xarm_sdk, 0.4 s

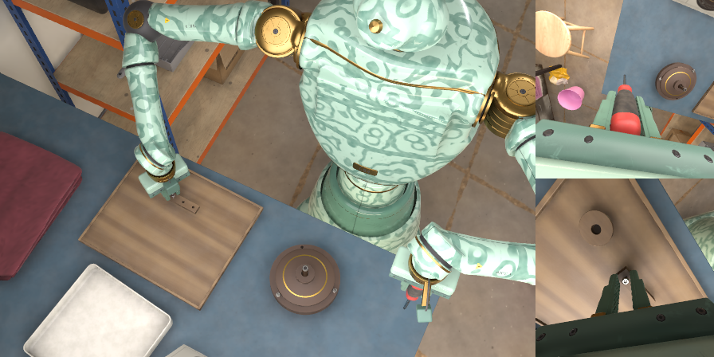R 333 -437 39, 0 0 -100, -84 54 0, 18. L 432 185 322, 0 0 -100, 0 -100 0, 29. Base. Camera 855 114 1545, -39 -20 -90, -40 92 -4
right.set_servo_cartesian([332.5, -437.2, 38.5, 179.9, 0.2, -122.9])
right.set_gripper_position(136)
left.set_servo_cartesian([431.6, 185.2, 322.3, -179.9, 0.1, -0.1])
left.set_gripper_position(222)
base.move(0.0, 0.0, 0.0)

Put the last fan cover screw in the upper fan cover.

right.set_servo_cartesian([331.8, -437.0, 37.5, 180.0, 0.2, -122.8])
right.set_gripper_position(0)
left.set_servo_cartesian([431.7, 185.4, 322.5, -180.0, 0.1, -0.1])
left.set_gripper_position(144)
base.move(0.2, 0.1, 0.0)
